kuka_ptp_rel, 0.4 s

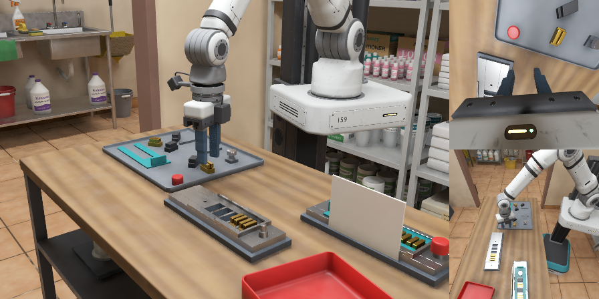R joints 58 40 97 0 42 -99, 357 -482 961, 1 0 -100, -65 76 -1, 37. Torso joints 580. Base. Camera 1274 -756 1316, -89 30 -34, 32 95 0

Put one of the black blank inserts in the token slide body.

PTP_REL {A1 9.47, A2 -4.40, A3 9.39, A4 0.28, A5 -5.04, A6 -19.84}
